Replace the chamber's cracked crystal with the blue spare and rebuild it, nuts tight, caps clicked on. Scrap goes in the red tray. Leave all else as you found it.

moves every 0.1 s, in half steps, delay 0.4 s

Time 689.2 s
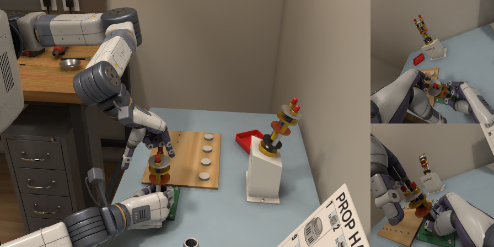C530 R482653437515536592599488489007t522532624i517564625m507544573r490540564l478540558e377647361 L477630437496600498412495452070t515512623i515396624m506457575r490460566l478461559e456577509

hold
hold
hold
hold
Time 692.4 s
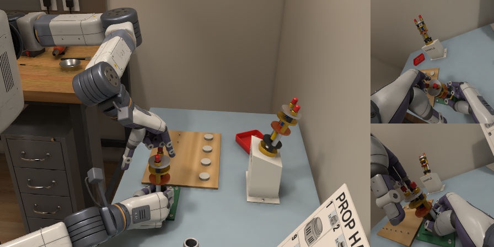C530 R482653437515536592599488489007t522532624i517564625m507544573r490540564l478540558e377647361 L477630437497600498412496452071t515512623i515396624m506456574r490460566l478461559e456577508

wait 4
Lm501500500
hold
hold
Lm500501500
hold
hold
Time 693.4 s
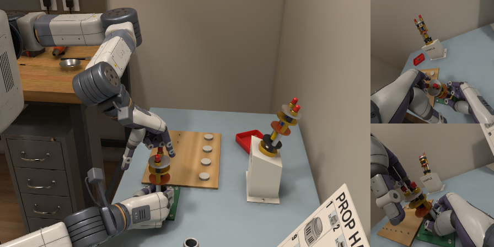C530 R482653437515536592599488489007t522532624i517564625m507544573r490540564l478540558e377647361 L478630437497600498412496452071t515512623i515396624m507456574r490460566l478461559e456577508

hold
Lm499500500
hold
hold
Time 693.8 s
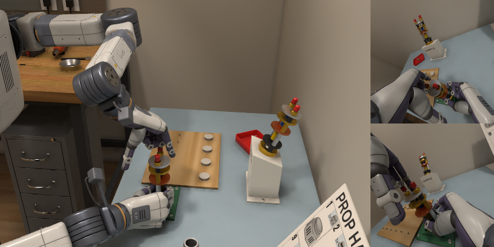C530 R482653437515536592599488489007t522532624i517564625m507544573r490540564l478540558e377647361 L478630437497600498412496452070t515512623i515396624m507457574r490460566l478461559e456577508

Lm500499500
hold
hold
L504514498
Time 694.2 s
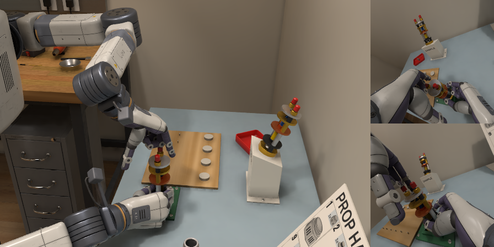C530 R482653437515536592599488489007t522532624i517564625m507544573r490540564l478540558e377647361 L478630437497600498412496452070t515512623i515396624m506457574r490460566l478461559e456577509

L504516498
L504518498
hold
L504518498
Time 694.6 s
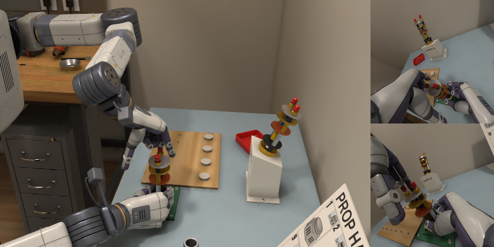C530 R482653437515536592599488489007t522532624i517564625m507544573r490540564l478540558e377647361 L478630437497600498412496452071t515512623i515396624m506456574r490460566l478461559e456577509

hold
hold
hold
Lm500500501
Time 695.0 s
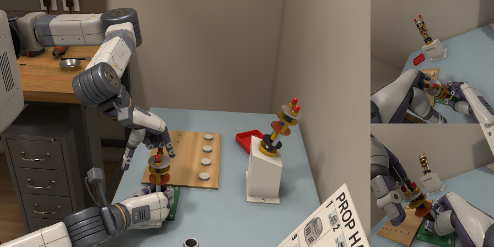C530 R482653437515536592599488489007t522532624i517564625m507544573r490540564l478540558e377647361 L477630437497600498412496452071t515512623i515396624m506456574r490460566l478461559e456578509

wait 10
L504510498
L504502498
L504492498
L504486500t500490501i500505501
L504484500t500483501i500512501m500500499
L507490501i500512501
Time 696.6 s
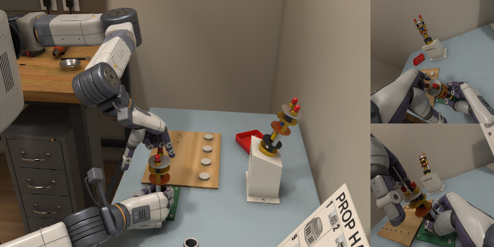C530 R482653437515536592599488489007t522532624i517564625m507544573r490540564l478540558e377647361 L477630437496600498412496452071t515512623i515396624m506456575r490460566l478461559e456577509

L509488504502500499500t500487500
L513486509504500495500t500486500i500508499
L517484516506500490500t500485500i500510499
L523488522507500487500t500486500i500510500
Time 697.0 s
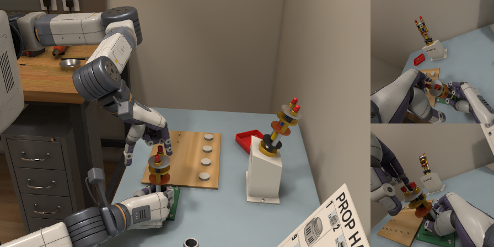C530 R482653437515536592599488489007t522532624i517564625m507544573r490540564l478540558e377647361 L477627437496600497412495452050t515498624i515408626m506456574r490460566l478461559e456576509

L525496523507500487500t500490500i500512500
L521504519504500491500t500492500i500512500
L517508512504500494500t500492500i500512500e501496506
L513508507t500499499i500504499e500494504
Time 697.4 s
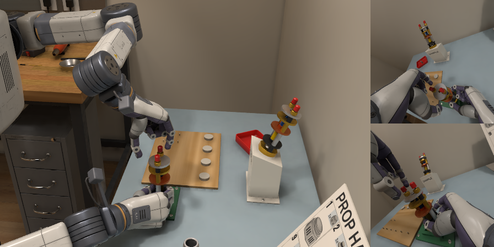C530 R482653437515536592599488489007t522532624i517564625m507544573r490540564l478540558e377647361 L480624440501600501412502452029t515482624i515418625m506456574r490460566l478461559e456573511

L507508501t501483495i502519495m500500498r500499498l501500499
Lt500497499i500505499m500500501r500499500l501500500
L504504498t502480494i503520494m500500498r500499498l500500499
Lt502478492i503520492m500500497r500500497l500500497
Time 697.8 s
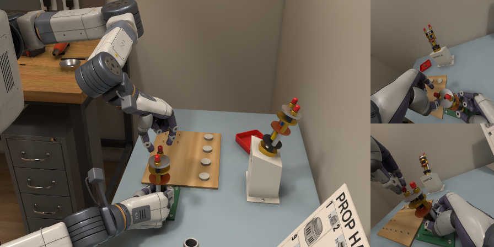C530 R482653437515536592599488489007t522532624i517564625m507544573r490540564l478540558e377647361 L483624443507600504412508452014t515473624i515431625m506456574r490460566l478461559e457572512

Lt502479492i503519492
Lt501484494i502511496m500500497r499500497
Lt501491497i501507498m500500497r499500497l501499498
Lt500496499i500502500m500500497l501499498
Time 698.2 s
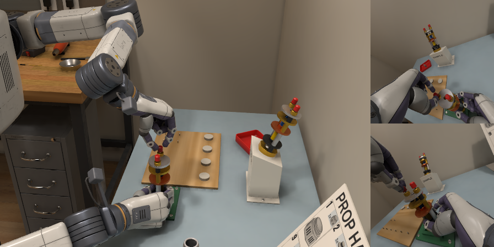C530 R482653437515536592599488489007t522532624i517564625m507544573r490540564l478540558e377647361 L483624443507600504412508452000t516463621i517446621m506456572r491459564l479461558e457572512

Lt500502501i500497502m500500497r500499498l500499498
Li499495502
Lt500502501r500499499
Lt500500501i500499501r500499499
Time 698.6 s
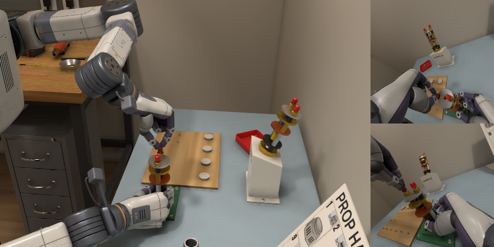C530 R482653437515536592599488489007t522532624i517564625m507544573r490540564l478540558e377647361 L483624443507600504412508452000t516461621i517447622m506456568r490460560l479460555e457572512

Lt500501501i500499501
Lm500500501r500500501
Lt499505501i499495501m500500502r500501503l501501502
L506506499t499509502i499492501m500500504r500500504l501502503
Lt499510502i499491501r500501503l501502504
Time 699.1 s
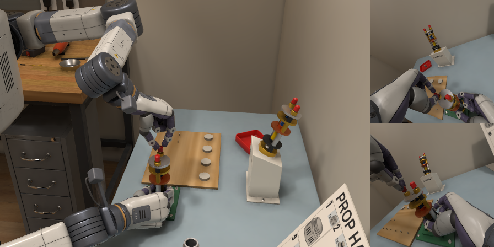C530 R482653437515536592599488489007t522532624i517564625m507544573r490540564l478540558e377647361 L483624443507600504412508452000t516463623i516442624m506456566r490458559l478459553e457572512

L504504500t499509501i499494500r500500502
Lt500504500m500500502r500500502l500500502
Lm500500502r500500502
Lm500500502r500500502l500500501
Lm500500502r500500502l500500501
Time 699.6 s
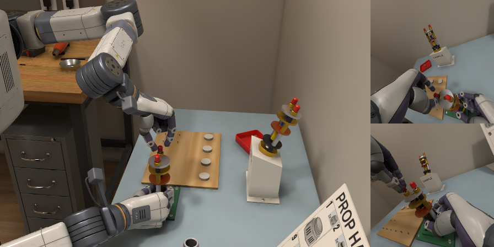C530 R482653437515536592599488489007t522532624i517564625m507544573r490540564l478540558e377647361 L483624443507600504412508452011t515471625i516434626m507456570r490459563l479461557e457572512

Lm500500502
L505508497r500501501
L505510497
L504512498
L504510500
hold
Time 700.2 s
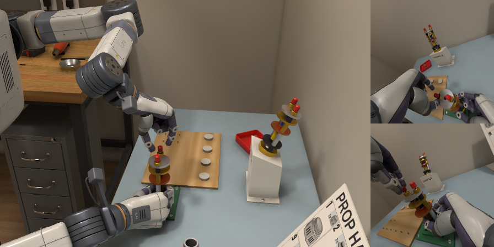C530 R482653437515536592599488489007t522532624i517564625m507544573r490540564l478540558e377647361 L483624443507600504412508452014t515474624i515432625m507457573r490459566l479461559e457572512

hold
Lt500495500i500504500
hold
Lt500495500i500505500
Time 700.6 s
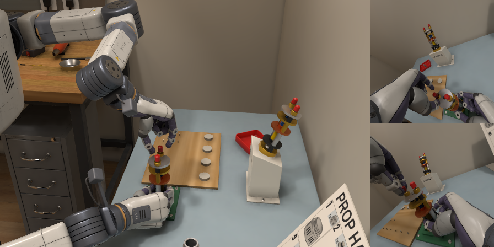C530 R482653437515536592599488489007t522532624i517564625m507544573r490540564l478540558e377647361 L483626443507600504412508452015t515474624i515432625m507456574r490460566l479461559e457573512

Lt500496500i500505500
Lt500496500i500505500
Lt500496500i501505500
Lt500500499i501505500
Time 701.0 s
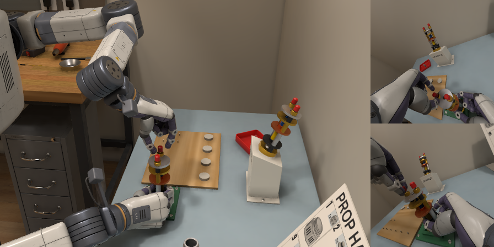C530 R482653437515536592599488489007t522532624i517564625m507544573r490540564l478540558e377647361 L483626443507600504412508452008t515470624i515436625m507456574r490460566l479461559e457573512

Lt500501500i501505500
Li500505500
Lt500496500i500503499
Lt501491498i501506497m500500499r500499498l500499499
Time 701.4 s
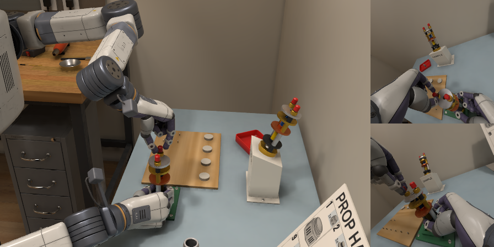C530 R482653437515536592599488489007t522532624i517564625m507544573r490540564l478540558e377647361 L483626443507600504412508452003t515467625i516442626m507456574r490460566l479461559e457573512

Lt501487496i502510495m500500497r500500497l501500497
Ll501499497
Li502511496m500500497r500500497
Lm500500497r500500497l501499498
Lm500500497l500500498
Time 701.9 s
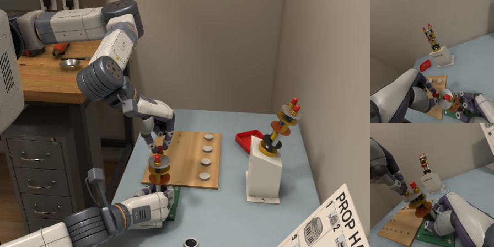C530 R482653437515536592599488489007t522532624i517564625m507544573r490540564l478540558e377647361 L483626443507600504412508452001t515467625i516444625m507456573r490460565l478461559e457573512

Lm500500497r500500497l500500498
hold
L504500498m500500497r500500497l500499498
L504498498
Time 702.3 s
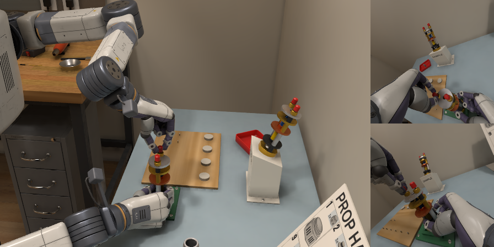C530 R482653437515536592599488489007t522532624i517564625m507544573r490540564l478540558e377647361 L483626443507600504412508452001t515466624i516444625m507456569r490460562l479460555e457573512

L504496498
L504496498m500500497r499499498l500499498
L504496498
hold
L504496500m500499499r500498499
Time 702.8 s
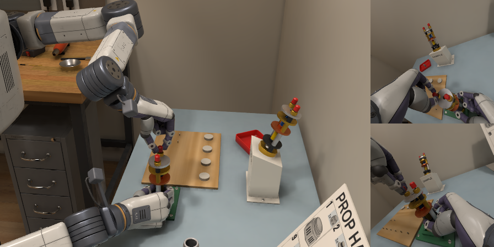C530 R482653437515536592599488489007t522532624i517564625m507544573r490540564l478540558e377647361 L483626443507600504412508452001t515466624i516444625m507456565r491460558l479459553e457573512

hold
hold
hold
L504500498
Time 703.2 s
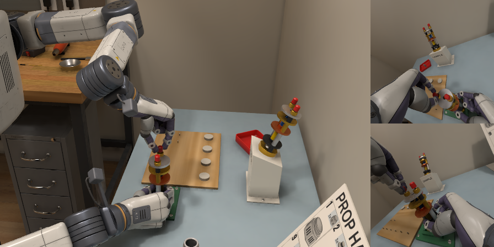C530 R482653437515536592599488489007t522532624i517564625m507544573r490540564l478540558e377647361 L483625443506600504412508452001t515466624i516444625m507455563r490458556l478459551e457573512

L504504498t501491498i501508498
Lt500497499i500503499
Lt500501500i500499500
Lt500503500i500497500
Lt500505500i500495500
Lt500505500i499493500m500501505r500500503l500500503
Lt500502500m500501504r500501504l500501503
Lm500501508r500502507l501502506
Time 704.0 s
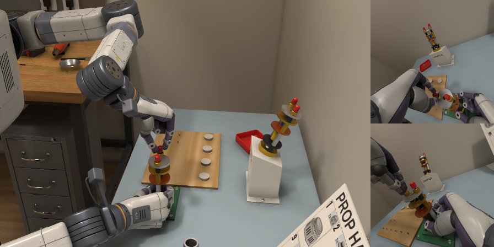C530 R482653437515536592599488489007t522532624i517564625m507544573r490540564l478540558e377647361 L483626443507600504412508452004t515468624i516443625m507455563r490458556l478459551e457573512

L504502500499500503500m499500505r500501504l500501503
L504498500496500506500r500500504
L506490499496500509500t500505500i499494500m500500502r500500502l500500502
L506478499497500508500t500517500i499483500m500500502r500500502
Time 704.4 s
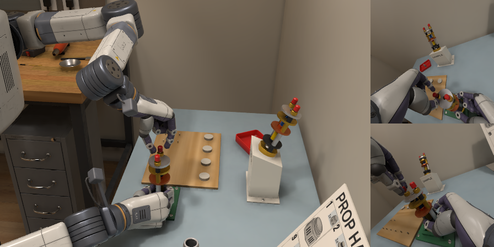C530 R482653437515536592599488489007t522532624i517564625m507544573r490540564l478540558e377647361 L483625443507600504412508452011t515472624i516436625m507456566r490458559l478459553e457573512

L504466500t501529500i500472500m500500502r500500502
L503456505499502503500t500535499i500469499m500500502r500500502l500500502e496470511
L500446513500508500500t501527498i501475498m500500502e494452523
L498440530500520500500t500515498r500501501e490428550
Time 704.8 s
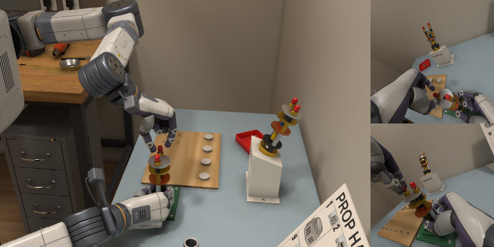C530 R482653437515536592599488489007t522532624i517564625m507544573r490540564l478540558e377647361 L483624443503600502412503452014t515474624i515432626m506456571r490459564l478460557e457572513

L491436549500530500500l501501501e485416577
L488438569500542500500e487434607
L485446581501550502500e488462627
L484460584501550502500e488486632
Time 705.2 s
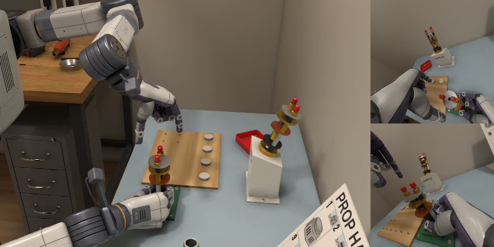C530 R482653437515536592599488489007t522532624i517564625m507544573r490540564l478540558e377647361 L483614445502600501410502455068t515510624i515397624m506456574r490459566l478460559e456563518

L484476575501546502500e485500620
L488490560500538500500
L492500547501530502500
L499510530501518502500
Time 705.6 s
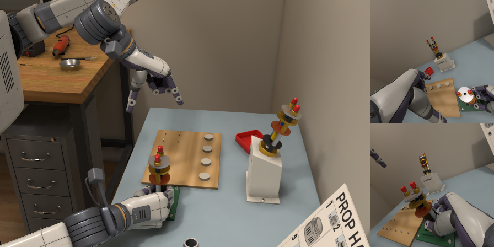C530 R482653437515536592599488489007t522532624i517564625m507544573r490540564l478540558e377647361 L479602459502600501401502484072t515512623i515394624m506456574r490460566l479461560e453554541

L503514514501510502500
hold
L504506500
hold
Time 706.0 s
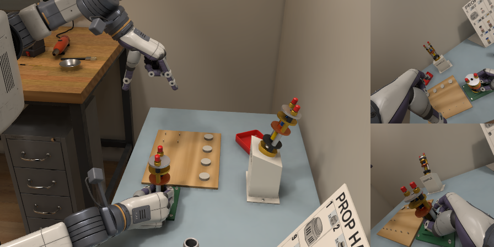C530 R482653437515536592599488489007t522532624i517564625m507544573r490540564l478540558e377647361 L476600471503600500400502508072t515513623i515394624m506456574r490460566l479461560e450556557

hold
hold
R501524502
R501516502
R500512500
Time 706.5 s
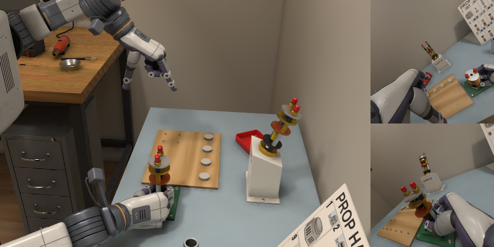C530 R482653437515536592599488489007t522532624i517564625m507544573r490540564l478540558e377647361 L476601472502600500401502511072t515513623i515394624m506456574r490460566l479461560e450557559

R500510500 L504502498
R500508500
R498506501
R500506500
R500506500
